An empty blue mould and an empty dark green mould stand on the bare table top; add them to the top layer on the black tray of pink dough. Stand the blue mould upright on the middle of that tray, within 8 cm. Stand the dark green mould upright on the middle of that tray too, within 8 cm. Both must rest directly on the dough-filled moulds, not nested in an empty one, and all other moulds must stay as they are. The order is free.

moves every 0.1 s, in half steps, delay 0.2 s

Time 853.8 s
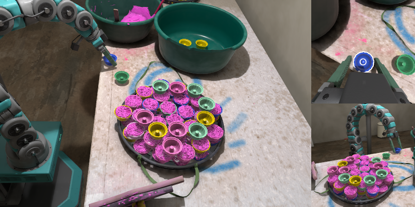C546 R471678482543588522546500411062e395607428

R501498498
R500500497500500500494
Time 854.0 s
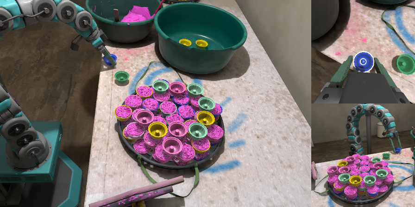C546 R471678482543588522546500411058e395607428

hold
R500496500502500501494
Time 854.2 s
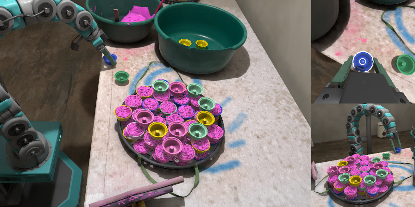C546 R471678482543588522546500411057e395607428

R500482500
R501466498
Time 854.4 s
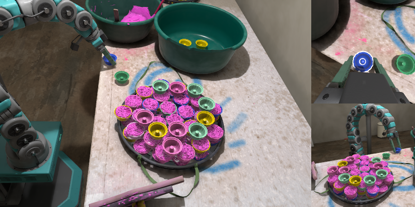C546 R471678482543588522546500411057e395607428

R501448498
R503436500
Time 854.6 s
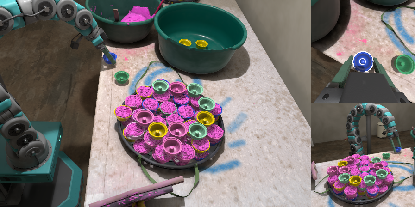C546 R471675482542588522546500411057e395606428

R500446497
R500462500
